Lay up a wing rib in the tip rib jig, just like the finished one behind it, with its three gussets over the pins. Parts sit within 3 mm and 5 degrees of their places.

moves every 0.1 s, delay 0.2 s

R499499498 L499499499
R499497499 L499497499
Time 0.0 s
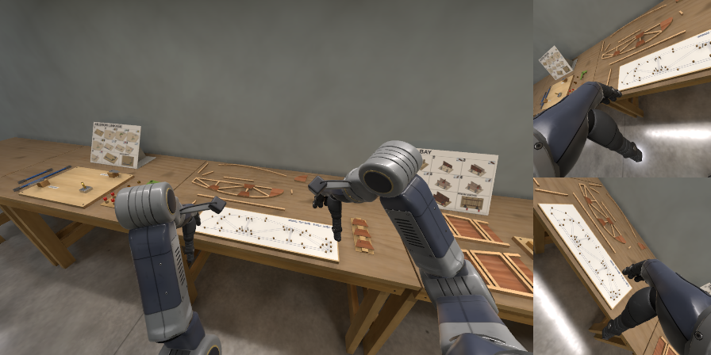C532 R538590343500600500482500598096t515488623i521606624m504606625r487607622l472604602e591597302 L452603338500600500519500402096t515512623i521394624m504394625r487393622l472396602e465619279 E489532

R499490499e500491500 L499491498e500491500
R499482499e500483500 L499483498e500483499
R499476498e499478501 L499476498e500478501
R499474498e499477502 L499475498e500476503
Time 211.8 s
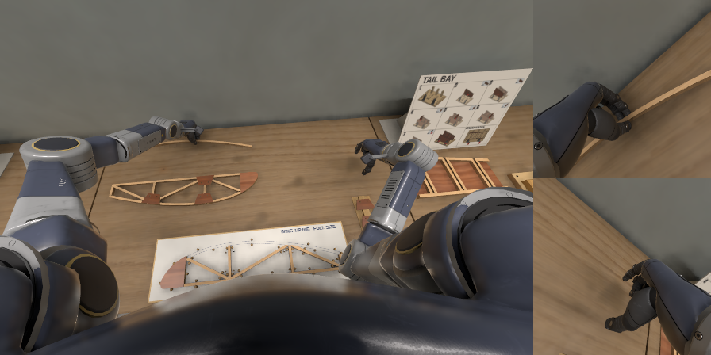C563 R588657345500600500490500600052t515501625i515593625m506543574r490540566l479539560e558631255 L421676385500600500497500400005t515464625i524444626m507445626r490460567l479461560e404581296 E494563

Lt501488496i499504497m499506497r500500497l501500497
Lt502486496i499505498m499506497
Lr500500497l501499497
Lt501487496r500500497l501500497
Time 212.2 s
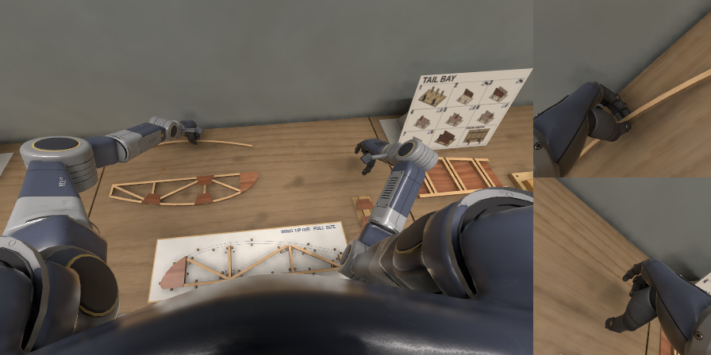C563 R588657345500600500490500600052t515501625i515593625m506543574r490540566l479539560e558631255 L421677385500600500497500400004t515463625i524444625m506445625r490460564l479461557e404581296 E494563

L500499499r500500497l500500498
L500497499r500500497l500500498
L500495500
L500493499r500499497l500499498
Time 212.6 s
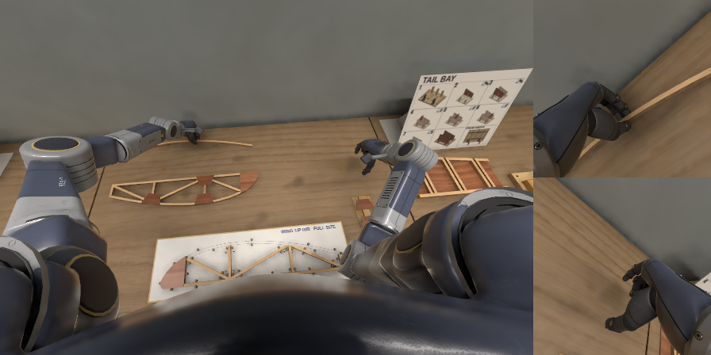C563 R588657345500600500490500600052t515501625i515593625m506543574r490540566l479539560e558631255 L421676385500600500497500400003t515463625i524444626m506445626r490460561l479461554e403581296 E494563

L500491498
L500489498
L501488498i498506498r500499498l500499499
L501486496
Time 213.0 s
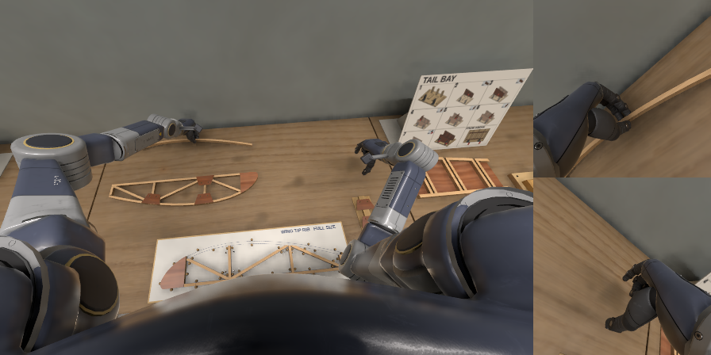C563 R588657345500600500490500600052t515501625i515593625m506543574r490540566l479539560e558631255 L421673385500600500497500400003t515463625i524444626m506445626r490459558l479460553e402578296 E494563

L501483494
L501482493r500499499l500499499
L501483492
L501485492
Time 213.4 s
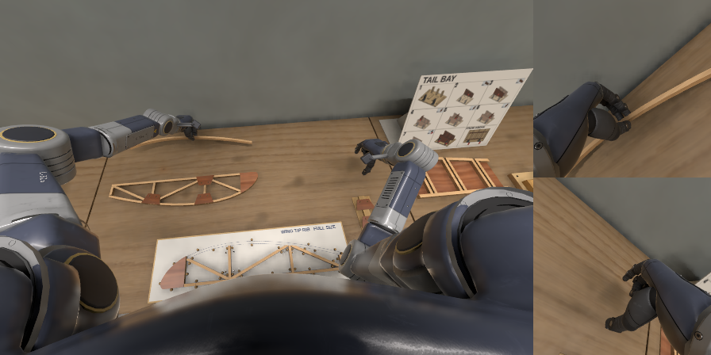C563 R588657345500600500490500600052t515501625i515593625m506543574r490540566l479539560e558631255 L421667383500600500497500400003t515463625i523444626m506445625r490458556l478459551e398572295 E494563

L502487493
L502490494
L501493496
L501495497
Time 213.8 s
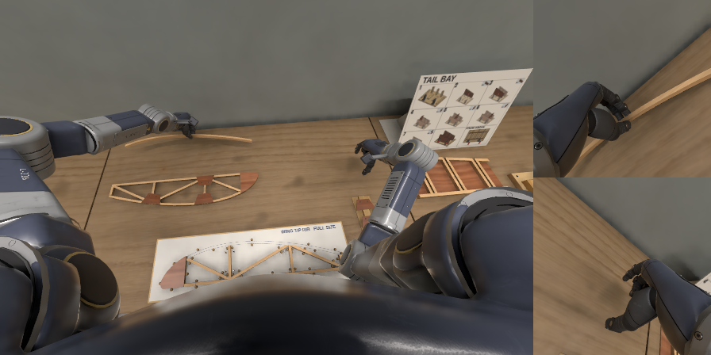C563 R588657345500600500490500600052t515501625i515593625m506543574r490540566l479539560e558631255 L422661381500600500497500400003t515463625i523444626m506445625r490457556l478458551e396566294 E494563

hold
hold
hold
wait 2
L500500499
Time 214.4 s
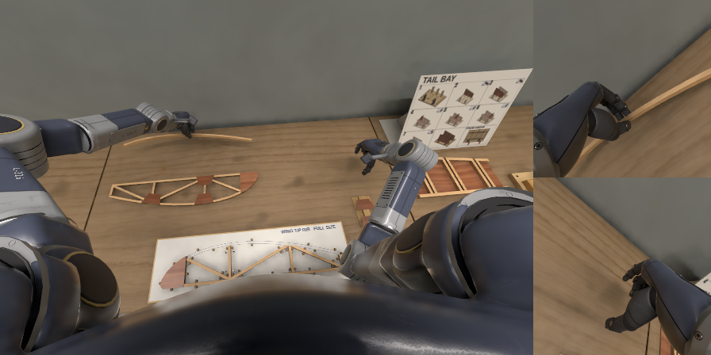C563 R588657345500600500490500600052t515501625i515593625m506543574r490540566l479539560e558631255 L422660380500600500497500400003t515463625i523444626m506445625r490457556l478458551e395565294 E494563

hold
hold
hold
B496500500
B484500500
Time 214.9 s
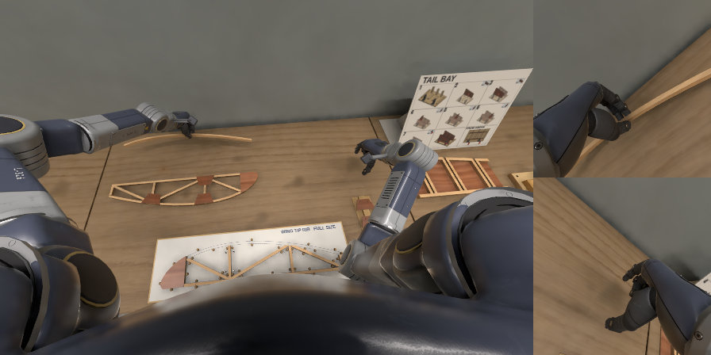C563 R588657345500600500490500600052t515501625i515593625m506543574r490540566l479539560e558631255 L422660380500600500497500400003t515463625i523444626m506445625r490457556l478458551e395566294 E494563

B469500500
B456500500
B449500500
Lt500488496i499506497m500505498 B449500500
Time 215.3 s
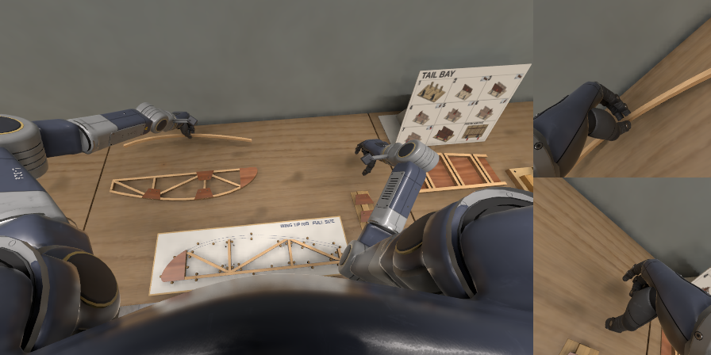C563 R588657343500600500490500600052t515501625i515593625m506543574r490540566l479539560e558631252 L422661379500600500497500400003t515463625i523444626m506445625r490457556l478458551e395565290 E494563

B456500500
B469500500
L501504506499499500500 B485500500
hold
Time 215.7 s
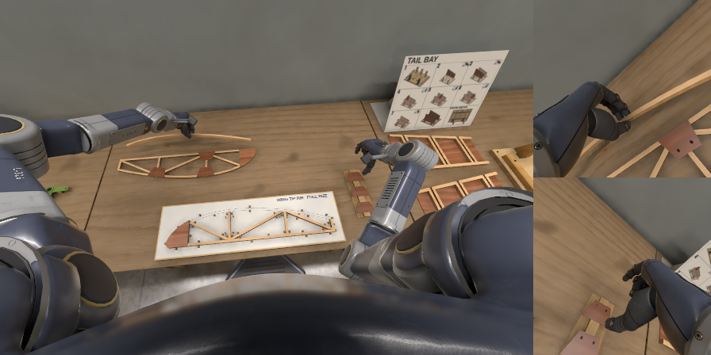C563 R587656346500600501490499600052t515501625i515593625m506543574r490540566l479539560e558631258 L422659382500600501497501400003t514463625i523445625m506445626r490457556l478458551e395566297 E494563

hold
hold
hold
L500496494
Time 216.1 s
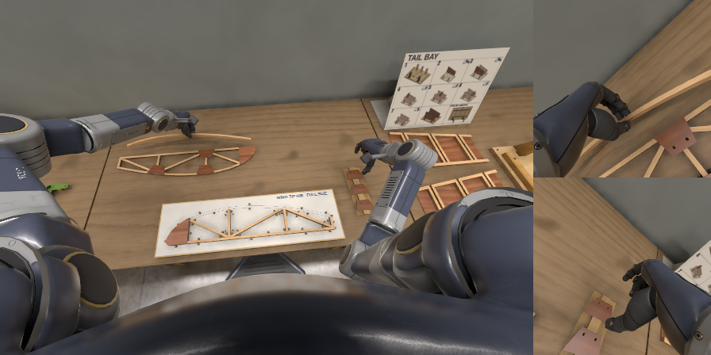C563 R588657345500600500490500600052t515501625i515593625m506543574r490540566l479539560e559631254 L422661380500600499498499400003t514463625i523445625m506445626r490457556l478458551e396566293 E494563

hold
hold
hold
hold
